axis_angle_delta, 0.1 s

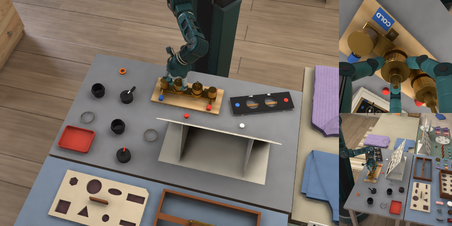R 247 202 78, 0 -1 -100, -75 66 0, 38, tips 0 -28 152, 24 14 152, -23 13 152. Base. Camera 807 928 1321, -30 -43 -85, -79 61 -3

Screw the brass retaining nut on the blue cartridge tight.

position: 0.0 0.0 0.0; rotation: 0.04 0.67 0.74 0.2; gripper: 3.8; thumb: 0.0 -0.1 0.0; index: 0.1 0.0 0.0; middle: -0.1 0.0 0.0
base: 0.0 0.0 0.0
